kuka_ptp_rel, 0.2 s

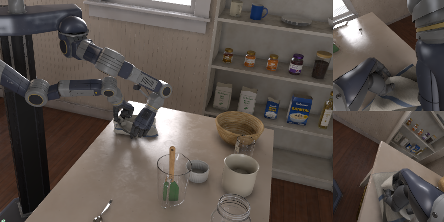R joints -73 59 17 38 11 -77 -56, 233 370 19, 4 -8 -100, -45 89 -9, 0, tips 18 38 106, 19 51 108, 6 45 62, -10 43 56, -22 42 51. L joints 12 93 123 82 -91 -93 -135, 351 384 19, -32 -15 -94, -66 75 10, 11, tips 15 -28 125, 15 -65 126, 6 -44 74, -10 -40 66, -22 -39 59. Torso joints 654. Camera 1602 -218 904, -75 46 -48, 48 87 7

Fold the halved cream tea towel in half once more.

R: PTP_REL {A1 0.01, A2 0.02, A3 0.00, A4 -0.05, A5 0.00, A6 0.02, A7 0.00}
R: GRIP(0.4)
L: PTP_REL {A1 2.52, A2 -0.24, A3 0.71, A4 -0.75, A5 0.53, A6 -1.71, A7 -1.41}
L: GRIP(3.7)
L: SET_thumb({thumb_x 0.0, thumb_y -3.2, thumb_z 0.1})
L: SET_index({index_x 0.6, index_y 4.1, index_z 0.1})
